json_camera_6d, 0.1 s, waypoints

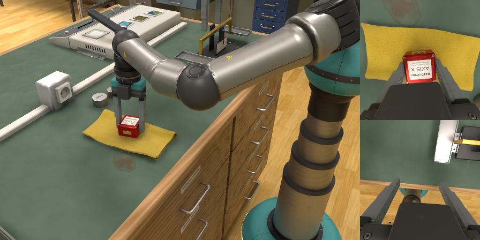R 96 -299 1084, 1 82 57, 51 -49 70, 80. L -135 15 970, -3 87 50, -96 -16 22, 55. Camera 602, 0 -82 -57
{"right": {"position": [0.096, -0.299, 1.084], "rotation": [-0.859, -0.290, 0.422, 0.512, -0.495, 0.702], "gripper": 0.080}, "left": {"position": [-0.135, 0.015, 0.970], "rotation": [-0.270, 0.471, -0.840, -0.963, -0.157, 0.221], "gripper": 0.055}}

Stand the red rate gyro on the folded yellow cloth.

{"right": {"position": [0.096, -0.299, 1.084], "rotation": [-0.859, -0.290, 0.422, 0.511, -0.495, 0.702], "gripper": 0.080}, "left": {"position": [-0.135, 0.015, 0.970], "rotation": [-0.272, 0.477, -0.836, -0.962, -0.156, 0.224], "gripper": 0.046}}
